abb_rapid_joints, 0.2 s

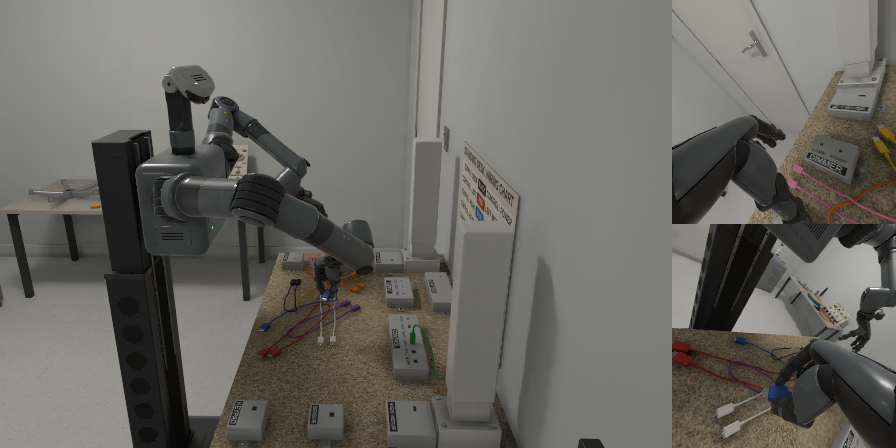R joints 92 62 -115 98 -31 56 68, 435 -84 144, 0 5 -100, -63 78 4, 6, tips 17 30 123, 25 60 125, 6 45 63, -13 42 57. L joints 59 122 -85 138 -132 58 -69, 370 411 148, 10 -6 -99, -56 -83 -1, 96, tips 17 13 122, 29 -106 123, 6 -107 125, -18 -107 121. Torso joints 648. Base. Camera 497 -1399 808, -3 94 -34, 100 3 0
T_ROB_R: MoveAbsJ [91.8,61.6,-115.2,98.0,-30.9,55.8,68.1], vmax, fine, tool0;
T_ROB_R: g_MoveTo 6.0;
T_ROB_R: Set_thumb [16.9,29.9,123.0];
T_ROB_R: Set_index [24.6,59.6,124.8];
T_ROB_R: Set_middle [5.6,45.2,63.1];
T_ROB_R: Set_ring [-13.5,42.2,56.5];
T_ROB_L: MoveAbsJ [59.4,122.4,-84.7,138.0,-131.9,57.7,-68.8], vmax, fine, tool0;
T_ROB_L: g_MoveTo 96.0;
T_ROB_L: Set_thumb [16.8,12.6,122.0];
T_ROB_L: Set_index [29.1,-106.0,123.5];
T_ROB_L: Set_middle [5.6,-106.9,124.6];
T_ROB_L: Set_ring [-18.0,-107.0,121.0];
Set_torso [647.8];
Set_base [0.0,0.0,0.0];

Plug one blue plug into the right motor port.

T_ROB_R: MoveAbsJ [91.3,61.6,-114.7,95.6,-30.1,57.3,66.9], vmax, fine, tool0;
T_ROB_R: g_MoveTo 0.0;
T_ROB_R: Set_thumb [21.3,45.6,118.5];
T_ROB_R: Set_index [23.6,43.8,118.6];
T_ROB_R: Set_middle [5.6,45.3,63.1];
T_ROB_R: Set_ring [-13.3,41.3,56.9];
T_ROB_L: MoveAbsJ [59.4,122.4,-84.7,138.0,-131.9,57.8,-68.8], vmax, fine, tool0;
